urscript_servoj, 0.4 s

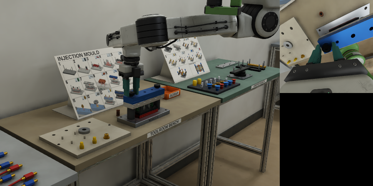R joints -44 87 103 93 -86 -78 162, 808 -27 139, 0 0 -100, -52 -85 0, 37. Torso joints 527. Base. Camera 229 1244 570, 37 -88 -30, -92 -40 2
servoj([-0.7765, 1.5109, 1.7933, 1.6207, -1.5008, -1.3540, 2.8322])
rq_move(155)
set_torso([0.527])
set_base([0.000, 0.000, 0.0000])

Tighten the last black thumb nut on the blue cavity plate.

servoj([-0.7821, 1.4849, 1.7722, 1.6179, -1.4770, -1.3740, 1.9851])
set_torso([0.530])
